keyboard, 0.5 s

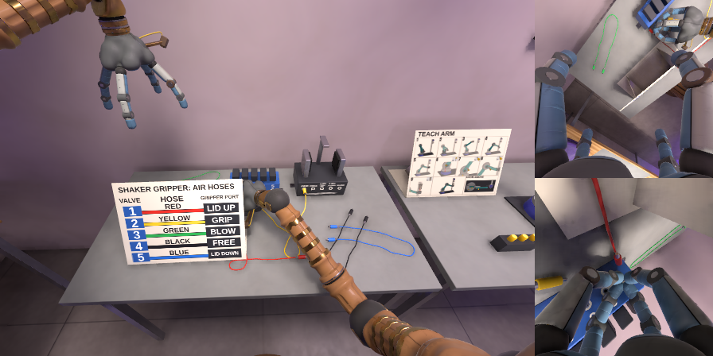R -124 719 647, -55 56 62, -35 -83 44, 4, tips 0 -14 176, 13 0 176, 0 10 175, -12 -1 175. L -361 305 633, 0 100 0, 100 0 4, 195, tips 0 110 179, 110 0 179, 0 -110 179, -110 0 179. Base. Camera 781, 0 70 72, 100 0 0

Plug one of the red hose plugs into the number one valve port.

R> d1 s2 z12 thumb 0 -6 3 index 10 0 6 middle 0 11 5 ring -9 0 5
